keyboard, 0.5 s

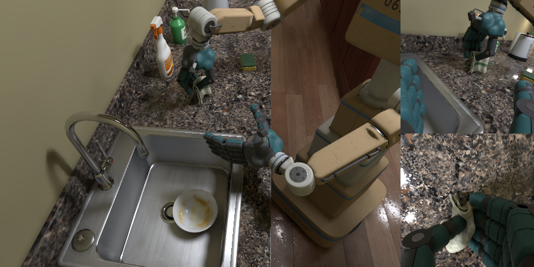R -71 686 832, -17 98 4, -95 -17 24, 3, tips 0 -14 177, 43 14 182, 14 14 182, -14 14 182, -43 14 182. L 62 661 567, -57 11 81, 78 -23 58, 156, tips 0 97 180, 43 -93 183, 14 -93 183, -14 -93 183, -43 -93 183. Camera 1650, -6 77 64, 100 8 0

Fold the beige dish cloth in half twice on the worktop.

R> a27 r18 w3 i2 e2 j7 x3
